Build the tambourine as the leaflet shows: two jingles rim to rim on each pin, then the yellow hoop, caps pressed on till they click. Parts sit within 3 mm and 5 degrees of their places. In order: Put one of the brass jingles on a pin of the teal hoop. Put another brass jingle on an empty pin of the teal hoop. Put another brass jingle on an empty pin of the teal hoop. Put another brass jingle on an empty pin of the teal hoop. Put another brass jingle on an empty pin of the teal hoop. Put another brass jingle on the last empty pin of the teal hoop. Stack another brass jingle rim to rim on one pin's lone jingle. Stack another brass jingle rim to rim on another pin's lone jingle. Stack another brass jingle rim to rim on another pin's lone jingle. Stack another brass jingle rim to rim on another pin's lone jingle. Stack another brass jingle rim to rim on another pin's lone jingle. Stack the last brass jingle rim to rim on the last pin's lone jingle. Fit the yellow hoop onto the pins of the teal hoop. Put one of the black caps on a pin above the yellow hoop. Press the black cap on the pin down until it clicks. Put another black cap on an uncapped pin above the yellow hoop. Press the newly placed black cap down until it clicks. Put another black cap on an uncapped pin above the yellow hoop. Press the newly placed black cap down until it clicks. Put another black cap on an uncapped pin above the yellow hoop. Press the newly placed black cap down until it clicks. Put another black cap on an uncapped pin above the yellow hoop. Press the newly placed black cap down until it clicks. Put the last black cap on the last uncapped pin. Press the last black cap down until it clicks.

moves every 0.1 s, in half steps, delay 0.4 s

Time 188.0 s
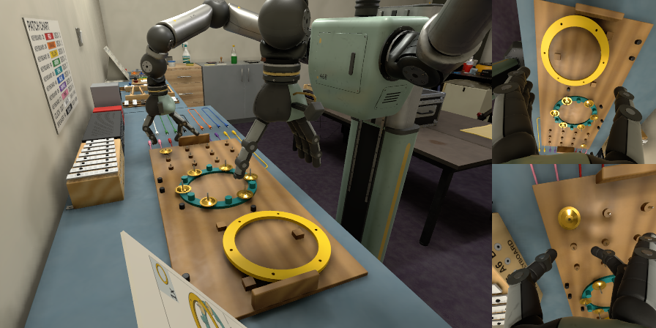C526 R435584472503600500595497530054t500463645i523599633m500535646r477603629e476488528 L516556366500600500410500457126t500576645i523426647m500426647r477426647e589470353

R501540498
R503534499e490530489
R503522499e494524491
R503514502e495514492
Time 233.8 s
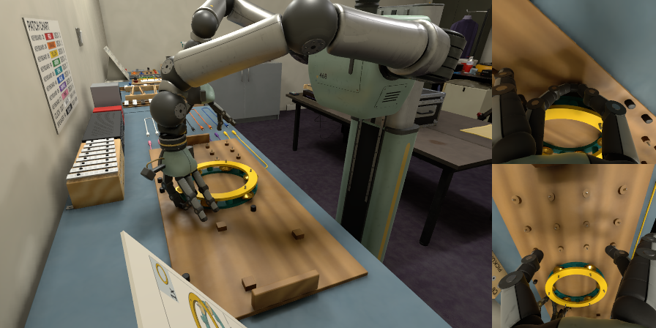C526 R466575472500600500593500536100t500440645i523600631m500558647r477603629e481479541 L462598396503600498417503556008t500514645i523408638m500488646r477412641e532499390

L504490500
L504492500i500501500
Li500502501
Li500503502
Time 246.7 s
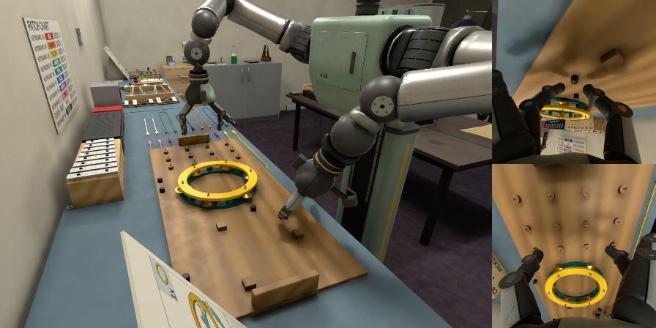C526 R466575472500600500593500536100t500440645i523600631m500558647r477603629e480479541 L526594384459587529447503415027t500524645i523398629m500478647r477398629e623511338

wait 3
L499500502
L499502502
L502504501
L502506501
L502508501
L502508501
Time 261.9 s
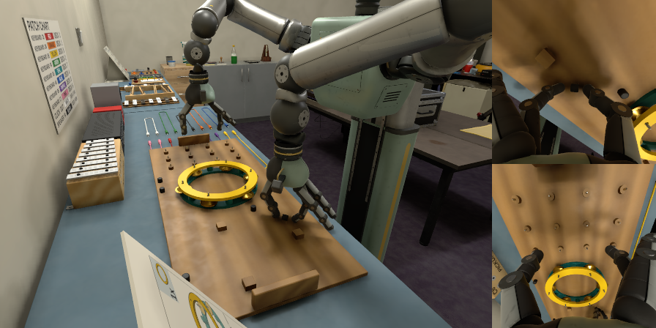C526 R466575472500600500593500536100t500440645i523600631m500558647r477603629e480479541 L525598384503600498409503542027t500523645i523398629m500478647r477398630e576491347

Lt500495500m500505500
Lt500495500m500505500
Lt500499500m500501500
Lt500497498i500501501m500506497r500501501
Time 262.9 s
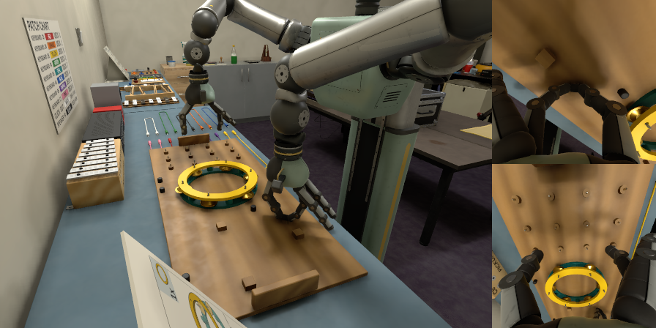C526 R466575472500600500593500536100t500440645i523600631m500558647r477603629e480479541 L525598384503600498409503542009t500515645i523399630m500488646r477399630e576491347

Li500507504
L502498501i500507504
L502496501i500507504r500503502
L502490501i500507504r500503502
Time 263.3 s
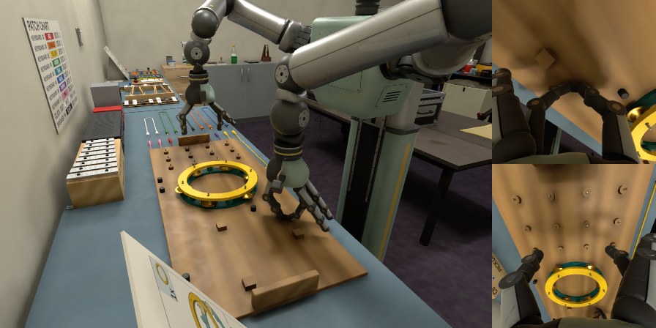C526 R466575472500600500593500536100t500440645i523600631m500558647r477603629e480479541 L525598384503600498409503542008t500515645i523406636m500488646r477406636e576491347

L502486501
L502484501i500505502
L502484501
L502486501
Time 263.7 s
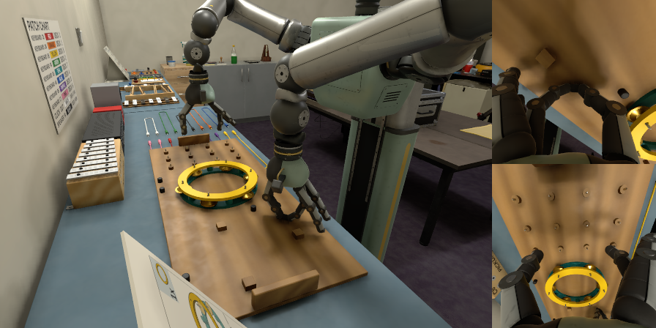C526 R466575472500600500593500536100t500440645i523600631m500558647r477603629e480479541 L525598384503600498409503542008t500515645i523415642m500488646r477412640e576491347

L502490501
L502492501i500501501
hold
hold
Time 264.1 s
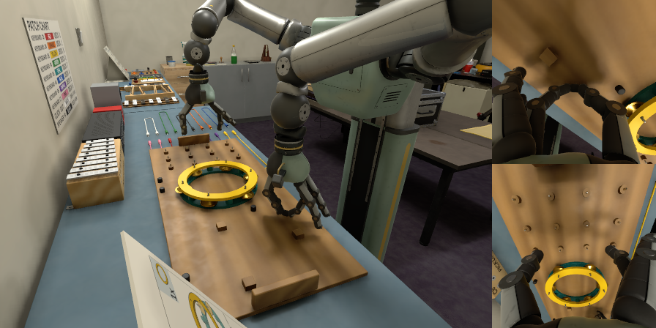C526 R466575472500600500593500536100t500440645i523600631m500558647r477603629e480479541 L525594384503600498409503542008t500515645i523421645m500488646r477414642e577490347

hold
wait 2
L504498498
L504498493
L509496487
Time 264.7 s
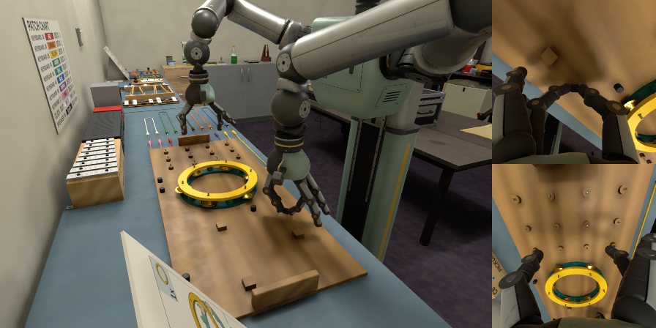C526 R466575472500600500593500536100t500440645i523600631m500558647r477603629e480479541 L525593384503600498409503542008t500515645i523422645m500488646r477414642e578489347

L510494480e515496495
L513494475e519496496
L515494474500498500500e523500494
L517492470e525502490
L516492468e525502490
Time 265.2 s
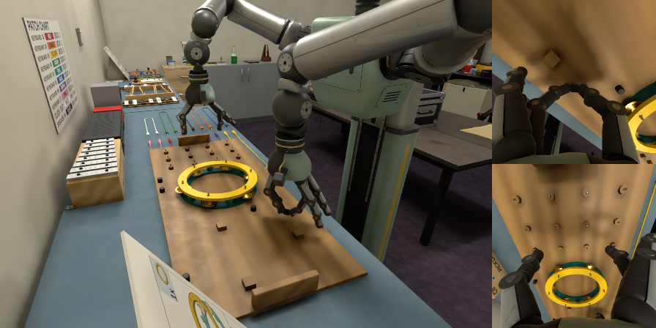C526 R466575472500600500593500536100t500440645i523600631m500558647r477603629e480479541 L526593382503600498409503542008t500515645i523422646m500488646r477414642e580489347

L516496468
L514500471
L512502477
L511506483
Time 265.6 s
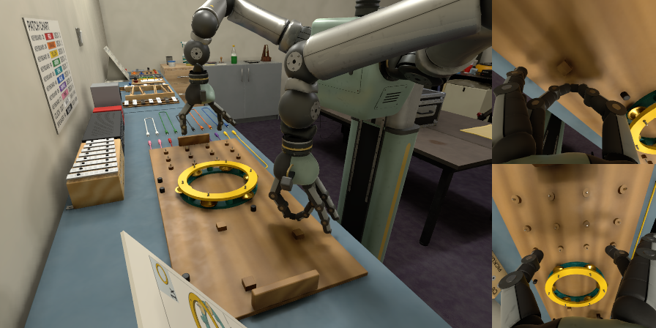C526 R466575472500600500593500536100t500440645i523600631m500558647r477603629e481479541 L529592376503600498409503542008t500515645i523422646m500488646r477414642e585489345

L506508490500498500500
L503508499
L501506503
hold
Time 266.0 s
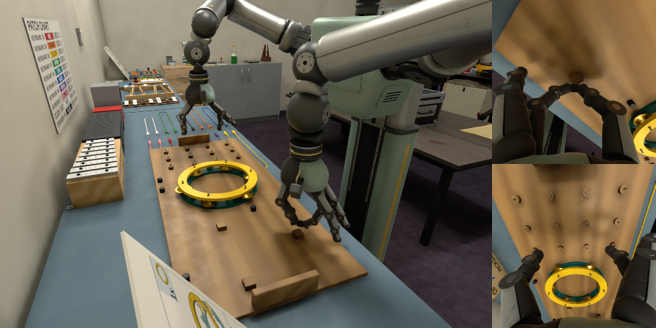C526 R466575472500600500593500536100t500440645i523600631m500558647r477603629e480479541 L531592370503600499409503542008t500515645i523422646m500488646r477414642e591490343

hold
hold
hold
hold
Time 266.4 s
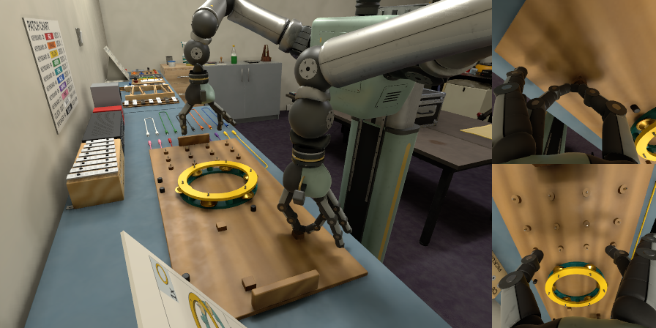C526 R466575472500600500593500536100t500440645i523600631m500558647r477603629e480479541 L532594368503600499409503541008t500515645i523422646m500488646r477414642e592491342

hold
hold
L502500501
hold
L500502500
L499502502
L501502503
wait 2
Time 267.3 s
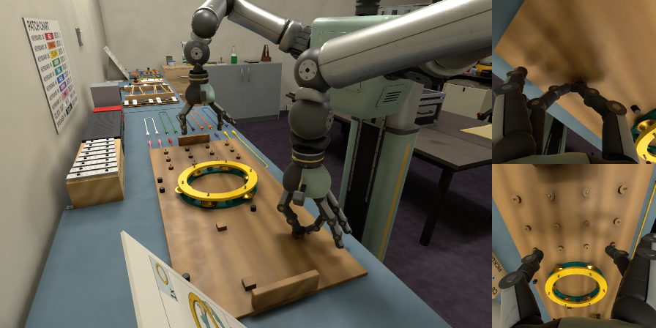C526 R466575472500600500593500536100t500440645i523600631m500558647r477603629e480479541 L532594368503600499409503541008t500515645i523422646m500488646r477414642e591491342

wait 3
Lt500497499m500504499
Lt500501500m500501500
Lm500499500
Lt500501500
Lt500501500m500499499
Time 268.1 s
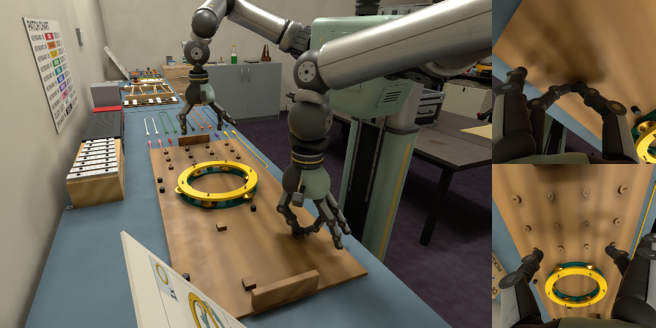C526 R466575472500600500593500536100t500440645i523600631m500558647r477603629e480479541 L532595368503600499409503541008t500515645i523422646m500488646r477414642e591492342

Lt500502500
Lt500506500i500498499m500495500r500499499
Lt500509500i500487493m500492500r500492494
Lt500510500i500483490m500493500r500491494
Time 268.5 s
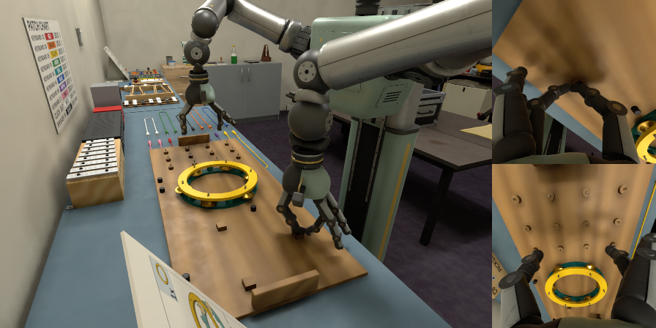C526 R466575472500600500593500536100t500440645i523600631m500558647r477603629e480479541 L532595368503600499409503541011t500516645i523422646m500487647r477414642e591492342

Lt500508500i500483489m500496500r500489492
Lt500503500i500488491r500490492
Lt500499500i500490492r500494495
Lt500497500r500493494
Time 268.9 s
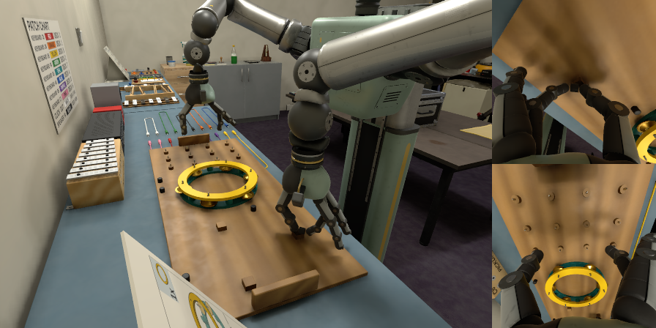C526 R466575472500600500593500536100t500440645i523600631m500558647r477603629e480479541 L532595368503600499409503541018t500519645i523420644m500483646r477413641e591492342

Lr500496496
Lr500497497
Li500499499
hold
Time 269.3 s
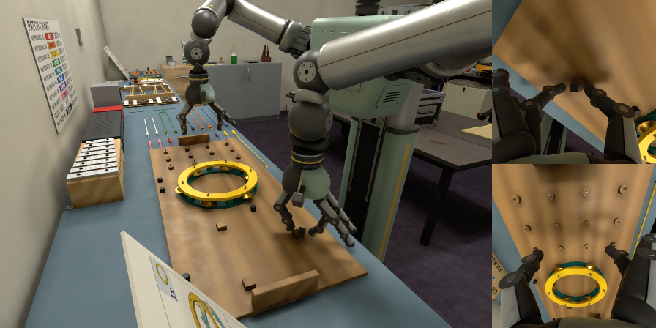C526 R466575472500600500593500536100t500440645i523600631m500558647r477603629e480479541 L532595368503600499409503541029t500526645i523402633m500479646r477403634e591492342

hold
hold
hold
hold
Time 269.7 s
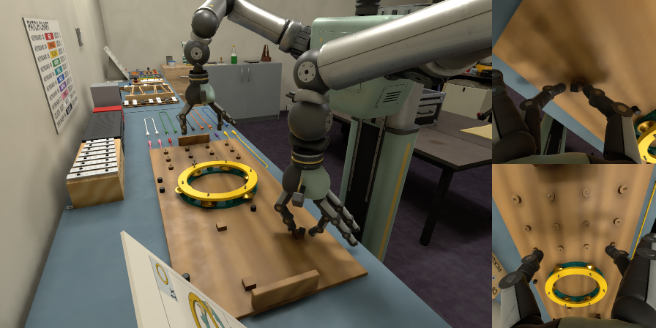C526 R466575472500600500593500536100t500440645i523600631m500558647r477603629e480479541 L532595368503600499409503541026t500523645i523398629m500479646r477398629e591492342

hold
L502496501
hold
L502496501
L502496501
L503494502
hold
L501494503
L501494503
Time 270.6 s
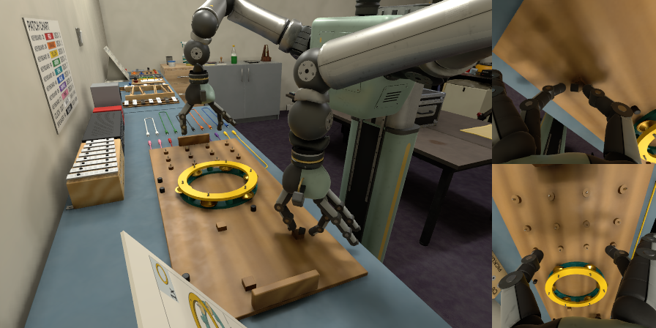C526 R466575472500600500593500536100t500440645i523600631m500558647r477603629e480479541 L532595368503600499409503541026t500523645i523398629m500479646r477398629e591492342

L502494501
L502492501
L502492501
L502492501
